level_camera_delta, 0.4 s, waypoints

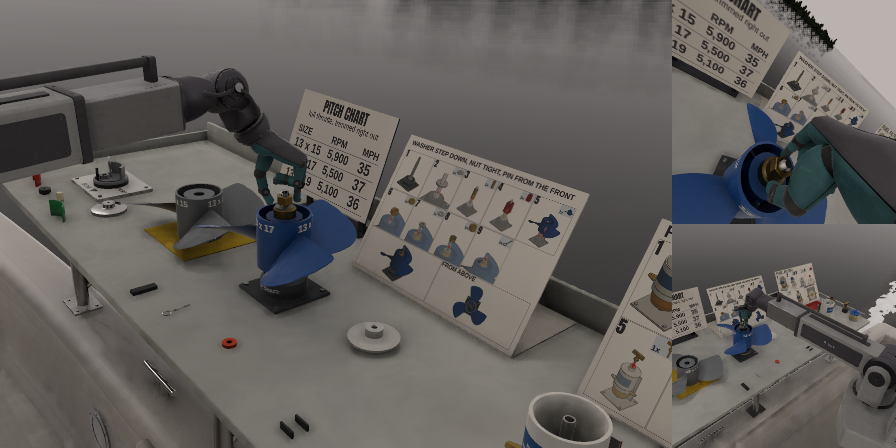R -81 451 1175, -1 100 -1, 94 1 34, 16, tips 15 22 122, 15 74 123, 7 33 81, -9 29 74, -17 31 64. Base. Camera 1470, 1 39 92, 100 -4 0

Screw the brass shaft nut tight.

R501499499501398500499t500500500i500499500m500502505r500502504l500501507 B500500500
